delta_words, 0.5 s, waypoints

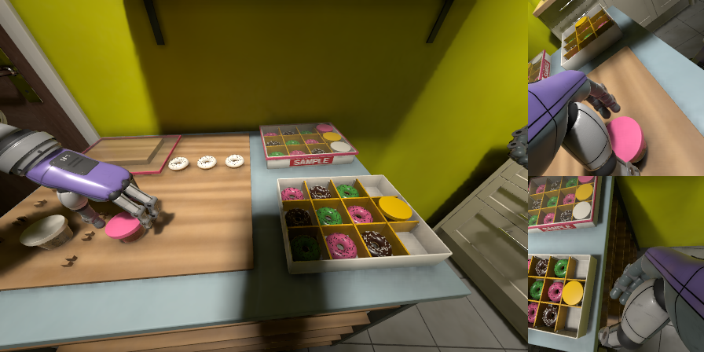R 420 141 219, -65 61 -46, -2 59 81, 39, tips 15 20 124, 21 74 125, 4 74 125, -12 75 122. L -255 270 191, 0 100 0, -100 0 -7, 72, tips 15 -3 125, 24 -90 126, 6 -91 125, -10 -40 66. Base. Camera 323, 0 65 76, 100 0 0

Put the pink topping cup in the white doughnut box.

R right 0t500500500i500500500m500500500 L down 2 close 19t500490500i500510500m500511500r500500500 B500500500
